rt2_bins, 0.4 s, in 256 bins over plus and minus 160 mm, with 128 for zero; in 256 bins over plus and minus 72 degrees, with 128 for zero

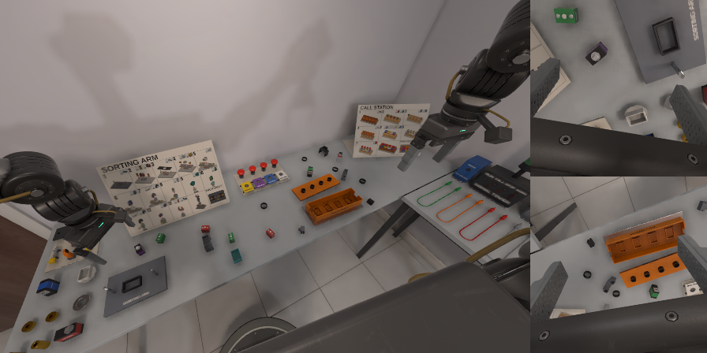R 356 -525 1145, 0 0 -100, 0 100 0, 110. L 500 341 920, 0 0 -100, -89 46 0, 110. Base. Camera 128 -23 1455, 67 -21 -71, -29 -96 0

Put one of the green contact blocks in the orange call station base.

0 126 124 120 132 127 126 0 128 128 128 128 128 128 0 128 128 128
